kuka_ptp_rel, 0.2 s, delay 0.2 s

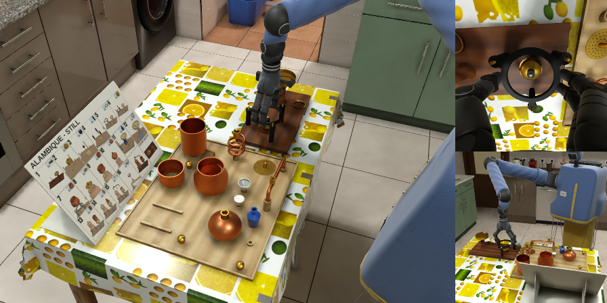R joints 114 34 -123 106 -67 13 51, 757 -199 94, 0 0 -100, -30 95 0, 107, tips 0 -67 177, 15 63 178, -15 62 178. Torso joints 579. Base. Camera -27 792 1046, 52 -53 -67, -71 -71 0

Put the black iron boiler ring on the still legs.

PTP_REL {A1 -0.05, A2 0.00, A3 -0.01, A4 -0.04, A5 0.02, A6 -0.03, A7 -0.03}
GRIP(120.3)
SET_thumb({thumb_x 0.0, thumb_y -4.3, thumb_z 0.0})
SET_index({index_x 0.0, index_y 5.0, index_z 0.0})
SET_middle({middle_x 0.0, middle_y 5.4, middle_z 0.0})
